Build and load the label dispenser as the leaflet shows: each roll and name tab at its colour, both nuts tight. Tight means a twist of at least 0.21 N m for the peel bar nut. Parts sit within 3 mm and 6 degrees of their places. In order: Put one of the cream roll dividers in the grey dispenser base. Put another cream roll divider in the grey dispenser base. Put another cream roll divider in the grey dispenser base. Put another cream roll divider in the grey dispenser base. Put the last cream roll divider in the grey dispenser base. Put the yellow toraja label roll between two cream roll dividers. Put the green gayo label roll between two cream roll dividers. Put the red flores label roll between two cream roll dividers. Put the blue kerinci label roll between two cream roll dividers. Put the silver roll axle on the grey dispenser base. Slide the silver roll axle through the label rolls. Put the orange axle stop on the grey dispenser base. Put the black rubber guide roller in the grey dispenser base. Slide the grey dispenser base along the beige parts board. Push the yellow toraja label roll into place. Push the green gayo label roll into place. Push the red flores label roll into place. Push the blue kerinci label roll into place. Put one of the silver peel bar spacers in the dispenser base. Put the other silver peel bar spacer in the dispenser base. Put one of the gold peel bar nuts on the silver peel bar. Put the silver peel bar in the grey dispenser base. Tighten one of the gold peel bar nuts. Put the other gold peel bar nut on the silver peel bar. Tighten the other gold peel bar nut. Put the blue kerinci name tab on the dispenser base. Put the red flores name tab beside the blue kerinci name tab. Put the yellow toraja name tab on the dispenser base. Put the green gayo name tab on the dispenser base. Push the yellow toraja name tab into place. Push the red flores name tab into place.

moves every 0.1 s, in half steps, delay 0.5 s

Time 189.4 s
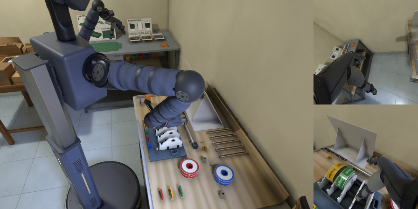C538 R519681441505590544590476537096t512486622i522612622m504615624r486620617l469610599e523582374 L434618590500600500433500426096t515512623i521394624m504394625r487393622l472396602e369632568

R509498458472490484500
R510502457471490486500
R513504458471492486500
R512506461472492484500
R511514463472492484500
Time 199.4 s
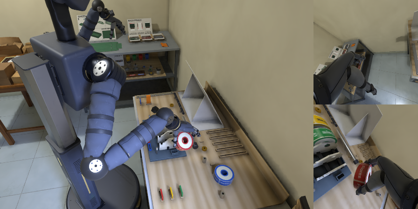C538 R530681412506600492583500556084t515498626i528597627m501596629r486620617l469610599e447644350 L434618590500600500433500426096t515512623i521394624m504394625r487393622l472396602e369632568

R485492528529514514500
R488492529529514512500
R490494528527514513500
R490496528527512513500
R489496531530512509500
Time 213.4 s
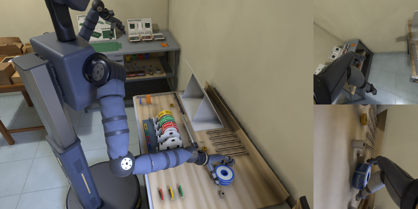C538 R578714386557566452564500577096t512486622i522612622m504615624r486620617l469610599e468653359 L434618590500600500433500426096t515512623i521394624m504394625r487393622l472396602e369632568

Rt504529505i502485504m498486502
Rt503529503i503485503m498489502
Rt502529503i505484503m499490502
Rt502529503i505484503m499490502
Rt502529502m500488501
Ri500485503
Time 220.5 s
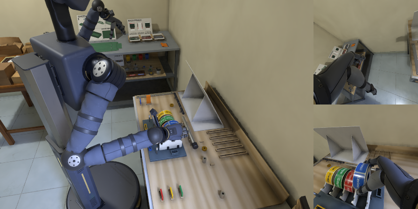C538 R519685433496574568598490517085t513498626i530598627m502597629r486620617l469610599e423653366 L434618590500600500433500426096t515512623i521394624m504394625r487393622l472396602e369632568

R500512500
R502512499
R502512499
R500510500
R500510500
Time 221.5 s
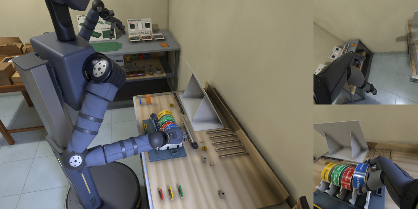C538 R519692433496574568598490517085t513498626i530598627m502597629r486620617l469610599e424654367 L434618590500600500433500426096t515512623i521394624m504394625r487393622l472396602e369632568

R498510501e507492486
R498510501e508490484
R500508500
R500506500
R502506499
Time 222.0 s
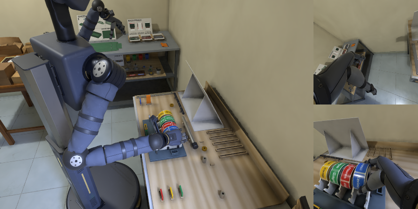C538 R519695433496574568598490517085t513498626i530598627m502597629r486620617l469610599e424654367 L434618590500600500433500426096t515512623i521394624m504394625r487393622l472396602e369632568

R502506499
R500506500
R499504498
R499504498
R499504498
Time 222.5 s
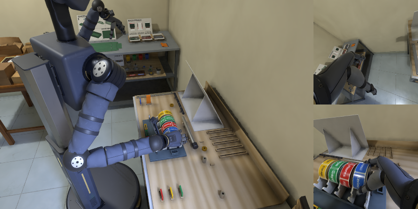C538 R519698433496574568598490517085t513498626i530598627m502597629r486620617l469610599e425653365 L434618590500600500433500426096t515512623i521394624m504394625r487393622l472396602e369632568

R500504500e506496493
R500504500e510492487
Re511490485
R499504498e510488483
hold
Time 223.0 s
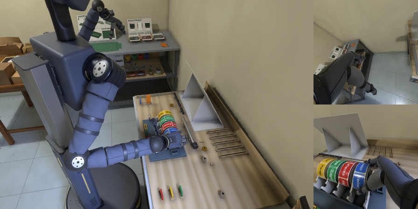C538 R519699433496574568598490517085t513498626i530598627m502597629r486620617l469610599e426653365 L434618590500600500433500426096t515512623i521394624m504394625r487393622l472396602e369632568

R500498500
hold
hold
R500500500
hold
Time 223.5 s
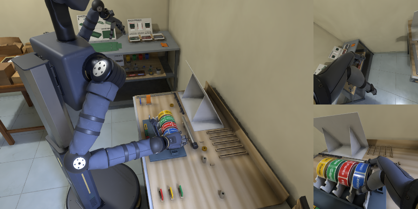C538 R519700433496573568598490517085t514498626i530598627m502597629r486620617l469610599e428651362 L434618590500600500433500426096t515512623i521394624m504394625r487393622l472396602e369632568

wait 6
Rt500512502i499496501m500504500
Rt497489497i502512496m500514498
Rt497485495m500515497
Rt496482493i503512495m500515496
Rt499493497i498507497m500507498
Rt501501500i494504498m501502499
Rt502505503i492501500m502499500
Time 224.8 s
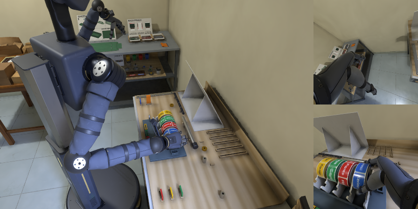C538 R519700433496574568598490517086t513497626i530598627m502598629r486620617l469610599e428651361 L434618590500600500433500426096t515512623i521394624m504394625r487393622l472396602e369632568

Ri494500500m502499499
Ri496500500
hold
Ri499502499
hold
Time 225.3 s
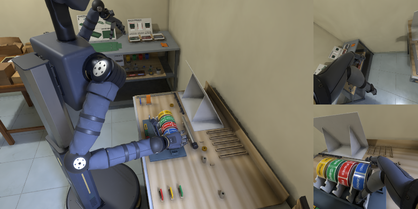C538 R519700433496574568598490517096t510483620i529613621m502616625r486620617l469610599e428651361 L434618590500600500433500426096t515512623i521394624m504394625r487393622l472396602e369632568

R500498500
R500490500
R500480500
R499468498
R500460496498500501500
R507450497493500505500
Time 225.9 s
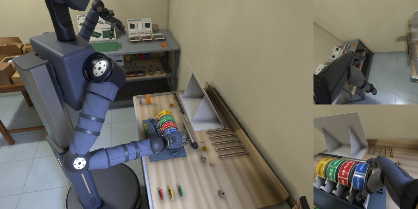C538 R519700433496574568598490517096t512486622i522611622m504615624r486620617l469610599e428651361 L434618590500600500433500426096t515512623i521394624m504394625r487393622l472396602e369632568

R515446500487498510500
R518448501483498511500
R516456498485500511500
R509474496
R502492499
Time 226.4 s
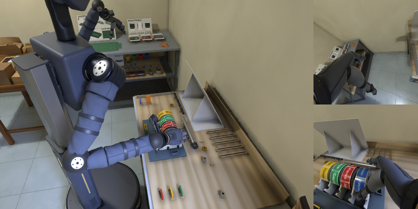C538 R519692433496574567598491517096t512486622i522611622m504615624r486620617l469610599e427649360 L434618590500600500433500426096t515512623i521394624m504394625r487393622l472396602e369632568

R498500501500500500500
hold
hold
R512500508496500500500t503510502i499491503m500488501r501483505l503492505
R522500517490500497500t503518502i499483503m500480501r501475505l503486508
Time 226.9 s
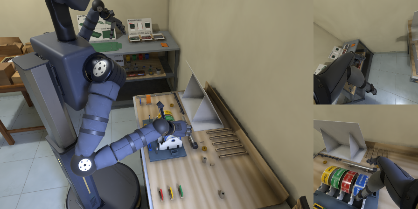C538 R523682432489581558598500518096t512486622i522611622m504615624r486620617l469610599e435650358 L434618590500600500433500426096t515512623i521394624m504394625r487393622l472396602e369632568

R536500529483500496500t503517502
R546500538479500496500t501513500i500490499m500487500r500487500l501490504
R551500540477500496500t501509500i500490499m500488500r500488500l500488503
R548506539477500496500t500507500i500487500m500488500r500488500l500487502
R543518536479500496500t500508500i500487500m500488500r500488500
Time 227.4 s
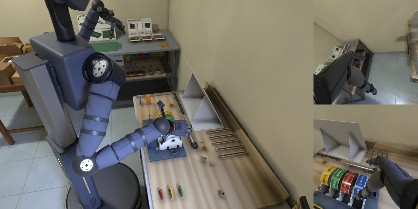C538 R524682433490582557598500518096t513491623i522605625m504608625r487610620l471605602e436651358 L434618590500600500433500426096t515512623i521394624m504394625r487393622l472396602e369632568

R539530536481500495500t500504500i500497500m500499500r500494500l500498498
R530544535483500496500t501515499i500493500m500497500r500495500l499500499
R524554533484500498500t500499500i500499500m500499500r500498500
R521556530486500497500t501511498i500492499m500494499l500499500
R521550526486500497500t499496500i500501500m500497500
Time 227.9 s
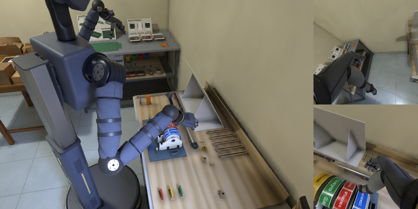C538 R536684442493591540598500518058t515511624i521583625m504584625r487584622l473582611e456660365 L434618590500600500433500426096t515512623i521394624m504394625r487393622l472396602e369632568

R517540521488500498500
R512530514492500497500
R507518506
hold
R500500500500500500500t500499500
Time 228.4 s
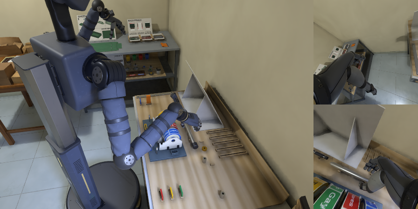C538 R544697450495597525598500518040t516521624i521575625m504578625r487579622l472580609e467666375 L434618590500600500433500426096t515512623i521394624m504394625r487393622l472396602e369632568

hold
hold
R499504503
R500510506
R502518510
R503524514
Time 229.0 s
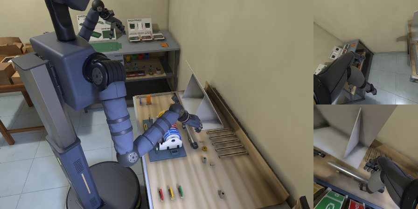C538 R546702453496598521598500518046t515516624i521578625m504578625r487579622l473580609e469668380 L434618590500600500433500426096t515512623i521394624m504394625r487393622l472396602e369632568

R503526512500502500500
R500526511
R499524507
R500522504
R502516504
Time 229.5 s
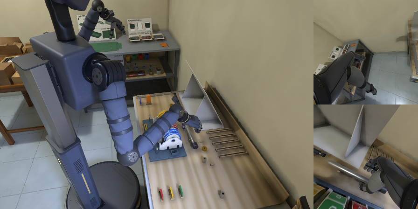C538 R546705454496598521598500518047t515516624i521578625m504578625r487579622l473580609e469669381 L434618590500600500433500426096t515512623i521394624m504394625r487393622l472396602e369632568

R501512502
hold
hold
hold
Rt500505500i500495500m500495500r500495500l500495500
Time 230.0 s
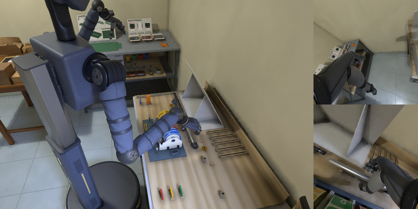C538 R546712457496598520599500517047t515516624i521578625m504578625r487579622l473580609e468670384 L434618590500600500433500426096t515512623i521394624m504394625r487393622l472396602e369632568

hold
Rm500495500r500495500l500495500
Rt500503500i500496500m500495500r500495500l500495500
Rt500503500i500496500m500495500r500495500l500495500
Rt500503500i500496500m500495500r500495500l500495500
Rt500504500i500496500m500495500r500495500l500495500
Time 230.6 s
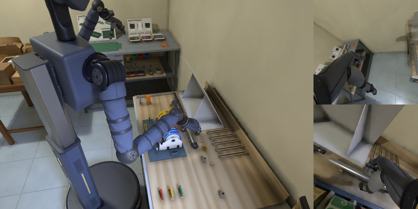C538 R547713457496598521599500517042t515518624i521575625m504575625r487576622l473577609e468671385 L434618590500600500433500426096t515512623i521394624m504394625r487393622l472396602e369632568

Ri500496500m500495500r500495500l500495500
Rt500504500i500496500m500495500r500495500l500495500
Rt500504500i500496500m500495500r500495500l500495500
Rt500504500i500496500m500495500r500495500l500495500
Rt500504500i500496500m500495500r500495500l500495500
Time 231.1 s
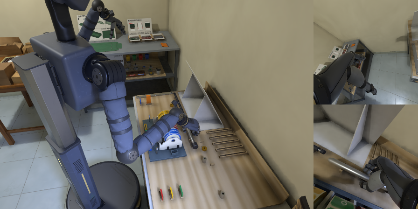C538 R547713457496598521599500517030t515523624i521569625m504568625r487568622l473570609e468671385 L434618590500600500433500426096t515512623i521394624m504394625r487393622l472396602e369632568

Rt500502500i500496500m500500499r500495500l500495500
Rt500499500i500496500m500501499r500500499l500495500
Ri500496500r500501499l500495500
Rt501507499i500498500m500499500r500498499l500499500
Rt502522494i499492497m500495499r501498500
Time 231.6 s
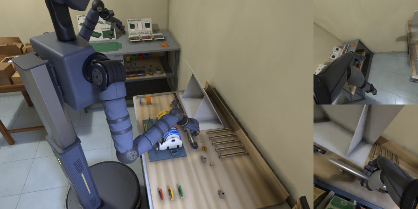C538 R547713457496598521599500517018t515528624i521563625m504561626r487561622l473562609e468671385 L434618590500600500433500426096t515512623i521394624m504394625r487393622l472396602e369632568

Rt503534487i499486494m501492497r501497499
Rt504535484i499483492m501491496r501495498l500499499
R500498500t504535485i499482492m501490496l500497499
R498492501
R498488501
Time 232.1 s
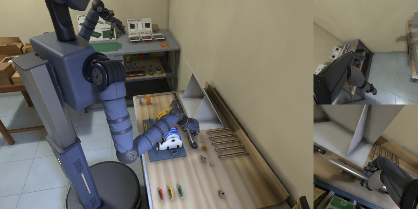C538 R547713457496598521599500517017t515528625i521559626m504561625r487559621l473557609e468671385 L434618590500600500433500426096t515512623i521394624m504394625r487393622l472396602e369632568

R498484501i499481492l501498500
R498480501
R499476498
R500474496
R502476495
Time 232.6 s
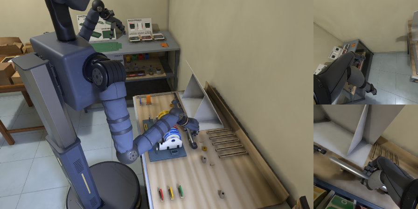C538 R546712457496598520598500517013t515531624i521560625m505560625r488559621l472556609e468671384 L434618590500600500433500426096t515512623i521394624m504394625r487393622l472396602e369632568

R502484495
R501490497t501533485i500480492r500497499l499500500
R499496498498500501500
hold
hold
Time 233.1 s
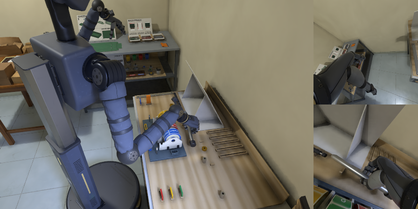C538 R546707456496598521599500517013t517531624i520560625m505559625r488558621l473555609e469670384 L434618590500600500433500426096t515512623i521394624m504394625r487393622l472396602e369632568

hold
hold
hold
R503494486500498500500
R507490469500496500500
R511486448500496500500t500533485i501479491m500490495
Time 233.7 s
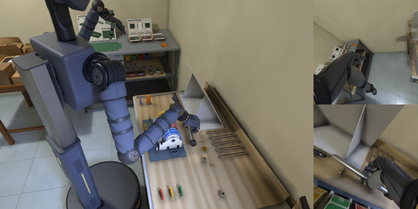C538 R546705456496598520599501517013t517532624i519561626m504559625r488558621l473555609e470670383 L434618590500600500433500426096t515512623i521394624m504394625r487393622l472396602e369632568

R512484435500494500500
R514484427500494500500
R513484426500494500500t499533485i497481492
R512488424498494501500
R509492421
R504496420499496498500
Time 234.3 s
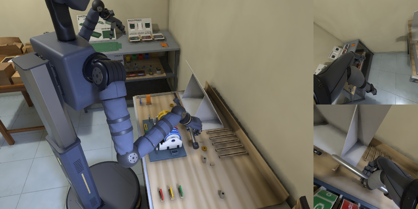C538 R548703448496598520598500519013t516531624i522560626m504559625r487558621l473555609e470667378 L434618590500600500433500426096t515512623i521394624m504394625r487393622l472396602e369632568

R501500424499496498500
R503500428500496500500
R504496429498496501500
R505498427
R505498427500498500500
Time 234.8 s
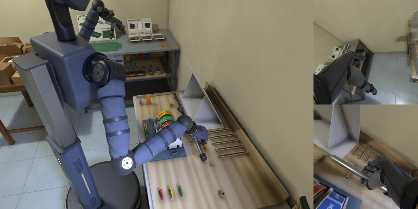C538 R551700427494598519597501524013t515531624i521560625m504559625r487559621l472555609e468657363 L434618590500600500433500426096t515512623i521394624m504394625r487393622l472396602e369632568

R503498428500496500500
R496498432
R472498449
R449496465e434506501
R436496476e418530521
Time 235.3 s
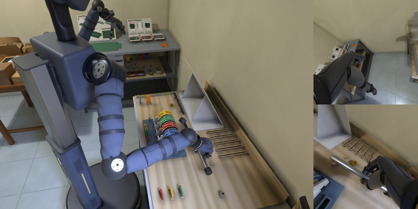C538 R552700408494598518596501528013t515531624i521560625m504560625r487559621l472555609e463647353 L434618590500600500433500426096t515512623i521394624m504394625r487393622l472396602e369632568

R432496482e416536532
R438498491e425528533
R445500497
R451500501e446510522
R458500502e452518530
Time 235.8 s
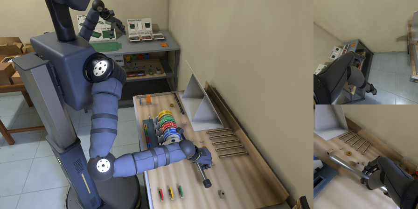C538 R546700394494598518596501529013t515531624i521560625m504560625r487559621l472555609e454641349 L435618590500600500433500426096t515512623i521394624m504394625r487393622l472396602e369632568

R472498505500498500500
R488498507
hold
hold
R500498500
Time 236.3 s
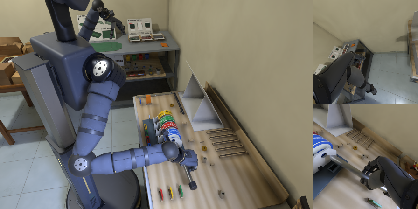C538 R530700392494598518596501529013t515531624i521560625m504560625r487559621l472555609e435647356 L434618590500600500433500426096t515512623i521394624m504394625r487393622l472396602e369632568

hold
hold
hold
hold
R500498500500502500500
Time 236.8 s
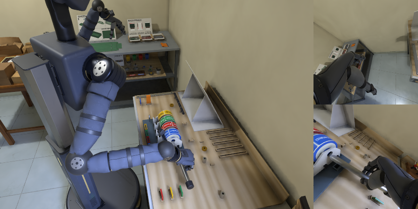C538 R528700393494598518595501530013t515531624i521560625m504560625r487559621l472555609e431649359 L434618590500600500433500426096t515512623i521394624m504394625r487393622l472396602e369632568

R501498502498502501500
R499498503497504499500
R498500505497506499500
R496500506496506500500
R497498503496504500500
R499498503497504499500
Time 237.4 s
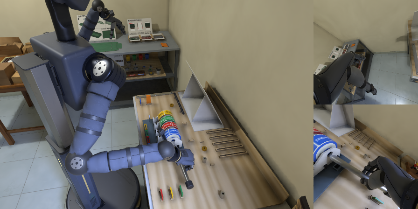C538 R528700393494598518596501529013t515531624i521560625m504560625r487559621l472555609e431649359 L434618590500600500433500426096t515512623i521394624m504394625r487393622l472396602e369632568

R499500503t500532486i499480492m501489495r501495498
hold
R499498503
hold
hold
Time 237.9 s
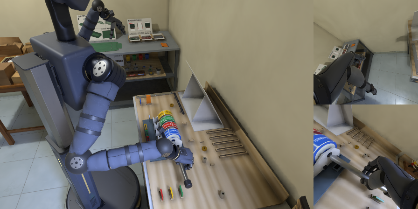C538 R527700394495599515597501525013t515531624i521560625m504560625r487559621l472555609e429651361 L434618590500600500433500426096t515512623i521394624m504394625r487393622l472396602e369632568

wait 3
R500498500498502501500
R498496501
R497496503
R497496503500502500500
R498498505
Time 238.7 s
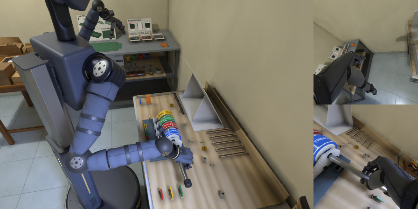C538 R527700394495599515597501524013t515531624i522560626m505559625r488559621l472555609e429651361 L434618590500600500433500426096t515512623i521394624m504394625r487393622l472396602e369632568

R496498506
R497500508m500489494r500495498l501500500
R499498507
R499498507
R499498507
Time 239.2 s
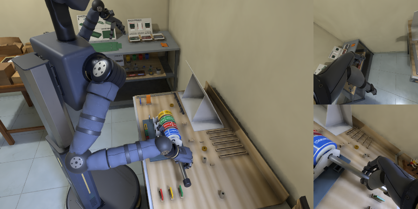C538 R527700395495599515597501523013t515531624i522560626m505559625r488559621l472555609e429652362 L434618590500600500433500426096t515512623i521394624m504394625r487393622l472396602e369632568

R499498507
R499496509
R498498512
R498498512
R497500510
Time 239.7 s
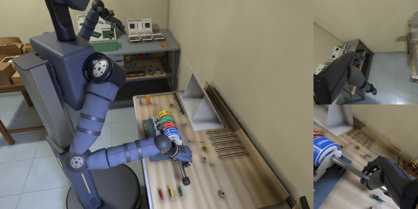C538 R526700397495599515597501523013t515531624i522560626m504559625r487559621l473555609e428652363 L434618590500600500433500426096t515512623i521394624m504394625r487393622l472396602e369632568

R497500510
R498498512
R498498512
R498498512
R498498512
